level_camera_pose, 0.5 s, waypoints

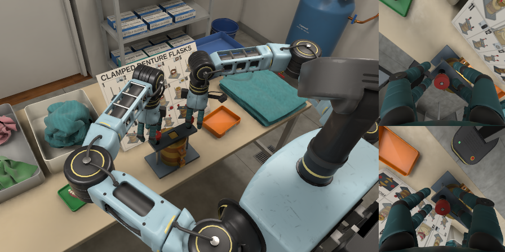R 67 717 687, 0 100 1, -15 1 -99, 40, tips 19 -28 131, 19 28 131, -19 28 131, -19 -28 131. L -77 717 614, 0 100 0, 18 0 98, 40, tips 19 28 131, 19 -28 131, -19 -28 131, -19 29 131. Base. Camera 900, 5 74 67, 100 -7 0
R517679422500600501485501401040t500500500i500500500m500500500r500500500 L481679404500600500518500598040t500500500i500500500m500500500r500500500 B500500500

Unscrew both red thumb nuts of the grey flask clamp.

R514679418500600500408500460040t500501500m500501500 L483679407500600501593500537040
